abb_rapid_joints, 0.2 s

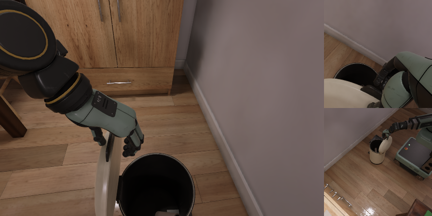R joints -51 84 32 32 -27 -68 63, 427 366 596, -12 1 -99, 99 -10 -12, 36, tips 15 21 125, 21 72 125, 4 72 125, -12 72 122. Torso joints 352. Camera 473 155 900, 16 70 -70, 99 -15 7
MoveAbsJ [-50.9,83.6,32.2,32.2,-26.7,-68.1,63.3], vmax, fine, tool0;
g_MoveTo 35.9;
Set_thumb [14.5,21.5,125.1];
Set_index [21.2,72.2,125.2];
Set_middle [3.8,72.5,125.2];
Set_ring [-12.3,72.4,121.8];
Set_torso [352.2];

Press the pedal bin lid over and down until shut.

MoveAbsJ [-50.0,83.8,35.1,35.1,-25.7,-68.3,61.9], vmax, fine, tool0;
g_MoveTo 35.2;
Set_thumb [15.5,22.3,124.9];
Set_index [21.2,72.3,125.2];
Set_middle [3.8,72.4,125.2];
Set_ring [-12.3,72.3,121.8];
